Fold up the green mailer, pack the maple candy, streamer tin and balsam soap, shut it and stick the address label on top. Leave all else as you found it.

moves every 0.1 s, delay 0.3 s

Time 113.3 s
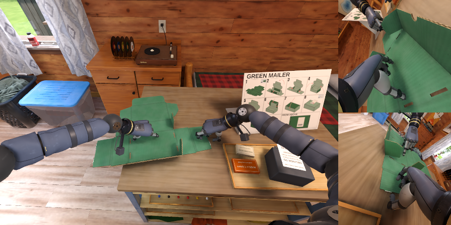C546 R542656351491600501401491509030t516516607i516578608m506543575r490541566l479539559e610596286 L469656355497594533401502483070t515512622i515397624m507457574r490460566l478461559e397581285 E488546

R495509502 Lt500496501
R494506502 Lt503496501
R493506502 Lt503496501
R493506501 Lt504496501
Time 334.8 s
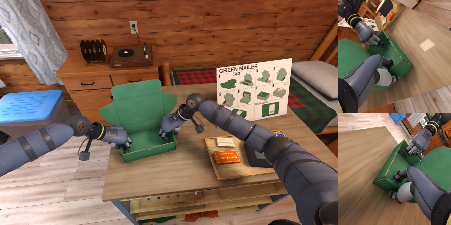C546 R498649353499599514404503474022t515529624i523566625m506565626r490541561l478540555e580603305 L445649337495599515402498479004t515460625i523441625m506443623r490456556l478458551e378582267 E488546

Rt502520494i499491498m500490496r500500499
Rt503530488i498487496m500485494r500500498l500501499
Rr500500497l501501498
Rt503529488i499488496m499484494
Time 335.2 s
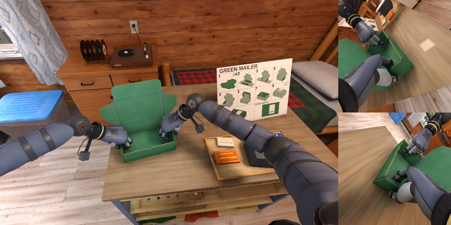C546 R498649353499599514404503474020t515530623i523565625m506564625r490541561l478540555e580603305 L445649337495599515402498479004t515460625i523441624m506443623r490456556l478458551e378582267 E488546

Rr499501498l500501498
Rm499485494
Rt503529488m499487494r500501498
hold
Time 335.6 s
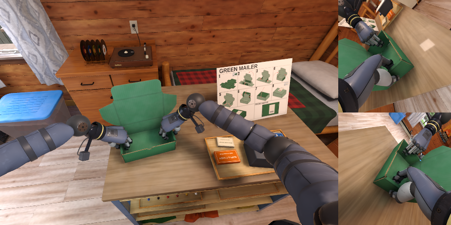C546 R498649353499599514404503474016t515532623i523563624m507563625r490542558l479541553e580603305 L445649337495599515402498479004t515461625i523441624m506443623r490456556l478458551e378582267 E488546

hold
hold
hold
hold
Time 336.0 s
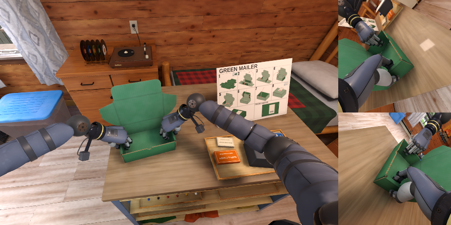C546 R498649353499599515404503474012t515533623i523561624m506561624r490543556l478542551e580603305 L445649337495599515402498479004t515461625i523441624m506443623r490456555l478458551e378582266 E488546

hold
R498501501498499505500
R500500501497499510500
R501500502496499513500m499490496l500500499
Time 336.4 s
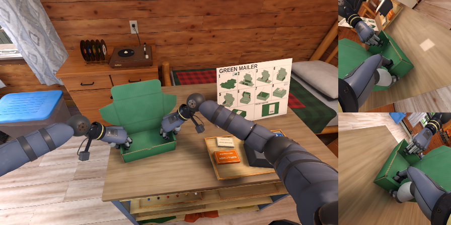C546 R498649353500599515404504474012t515534623i523560624m506560624r490543556l478542551e580603305 L445649337495599515402498479004t515461625i523441624m506443623r490456555l478458551e378582266 E488546

R501500502496498513500
R502500502496498513500t503528487
R502500502496499513500m500491496
R502500502495499513500
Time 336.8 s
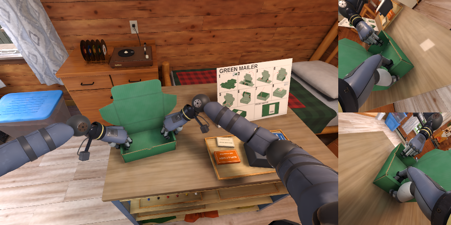C546 R499649353486598511405490472011t515534623i523560623m506559624r490544556l478542551e582604303 L445649337495599515402498479004t515460625i523441624m506443623r490456556l478458551e378582267 E488546

R502500502495499513500
R501500502497499508500
R500501502498500503500
Rm499490495
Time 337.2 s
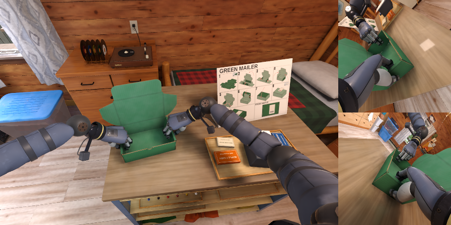C546 R499648353468595506409471470011t515534623i523560624m506560625r490544556l478542550e583607300 L445649337495599515402498479004t515460625i523441624m506443623r490456556l478458551e378582266 E488546

Rt502526488
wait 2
R499500501
hold
R499500501
hold
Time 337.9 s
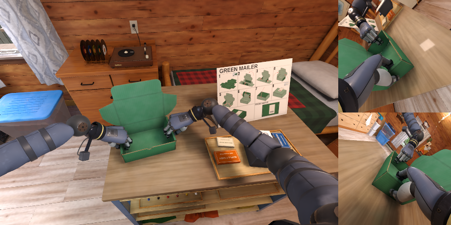C546 R499648353464593504411467470011t515535623i523560624m506560625r490543557l478542550e583608299 L445649337495599515402498479004t515460625i523441624m506443623r490456555l478458551e378582266 E488546

hold
R498500501501501495500t501514495i499496499m500495498
R497499501502502490500t500501500i500499500m500499500r500500501
R496499500503502488500t500499500i500501500m500501500r500500501
R496500501503502487500
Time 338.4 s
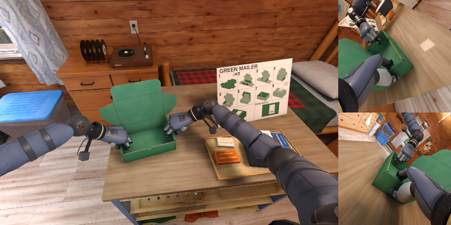C546 R499648353465594504410468470011t515535623i523561624m506560625r490543556l478542550e583608299 L445649337495599515402498479004t515461625i523441624m506443623r490456555l478458551e378582266 E488546

R496500501503502487500
R496500501503502487500m500499500
R496500501503502487500t500499501i500504501r500497509l501497509
R496500501503502488500t500503500i500502501m500497499r500497508l501498508
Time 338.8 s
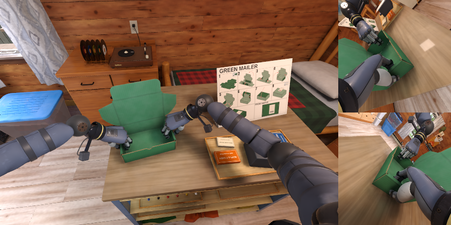C546 R499647353480598509406483471014t515532623i523562624m506561626r490543557l478542550e583605301 L445649337495599515402499479004t515460625i523441624m506443623r490456555l478458551e378582266 E488546

R498500501502501492500t501508498i500499500m500495497r500499503l501500504
Rm500496498r500500497l501501498
Rt501507499
Rt500505499r500500497l500500498
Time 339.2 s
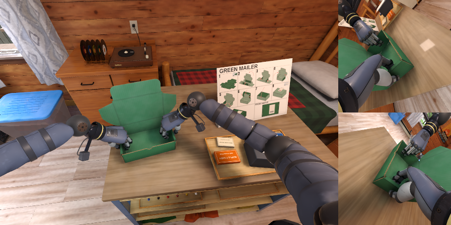C546 R498647353500599515403504474016t515531624i523564625m506560625r490540564l479539558e581602305 L445649337495599515402499479004t515460625i523441624m506443623r490456555l478458551e378582266 E488546

Rt500505501i498494500m498492499l500500498
Rt500512500i497488496m498488494
Rt499511500i498488495
Rt500516497i499488495
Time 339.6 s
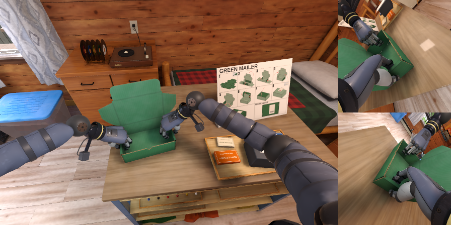C546 R498647353501599515404505474013t515533624i523562624m507560625r490540561l479540555e580602306 L445649337495599515402499479004t515460625i523441624m506443623r490456555l478458551e378582266 E488546

Rt502527492i499488495
Rt502528491i499488494
Rt502528490
hold
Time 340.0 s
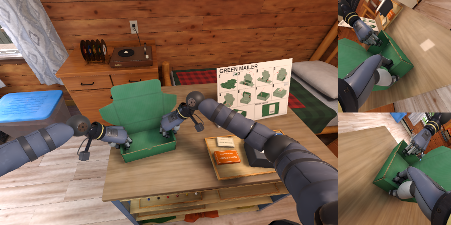C546 R498647353501599515404505474010t514532627i522557623m504557624r490541559l479540554e581602306 L445649337495599515402499479004t515460625i523441624m506443623r490456555l478458551e378582266 E488546

hold
R497501501
hold
hold
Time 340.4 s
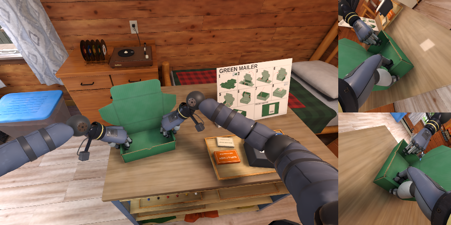C546 R499647353502599515404506474004t514536626i521555622m504555623r490541559l479540554e581602306 L445649337495599515402498479004t515461625i523441624m506443623r490456555l478458551e378582266 E488546

R498500501498499505500t502517494i502505502m502500500r500500505l500499505
R499500501497498510500t503529488i501499500m501495498r500500503l500500503
R500500501497498512500t505538481i500493497m501490495r499501499l500501500
R499500501496498512500t504535483i498489496m500487494r500500497l501501498
R498500501496498512500m499486493r500500497l501501498
R498500500496498512500t504533484r500501497l500501498
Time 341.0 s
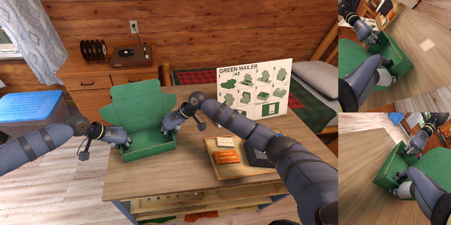C546 R499647353495599513404499473005t515538625i523558623m506558624r490540563l479539557e582602304 L445649337495599515402498479004t515461625i523441624m506443623r490456555l478458551e378582266 E488546

R499500500497499512500r500501497l500500498
R498500501497499512500i499488495l500500498
R498500501496498512500m501485492r500501498l500501498
R498499501496498512500
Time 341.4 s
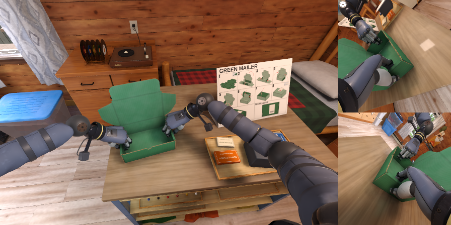C546 R500646353479597508406482471004t514539625i522558624m505558624r490541559l479541554e583605301 L445649337495599515402499479004t515461625i523442624m506443623r490457555l478458551e378582266 E488546

R498500500496498513500
R498500500497498512500e497505496
R497500500498498508500t505532485i498486494m499483490r499501499
R497500500499499504500
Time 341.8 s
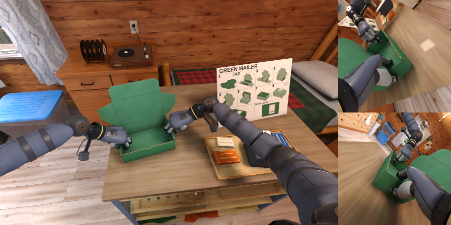C546 R500646353464593503411466471005t515540625i523559624m506559625r490542556l478542551e583608299 L445649337496599515402499479003t515461625i523441624m506443623r490457555l478458551e378582266 E488546

L499512498498501500500
hold
hold
R495500500501500497500t505528487i498488495m502485491
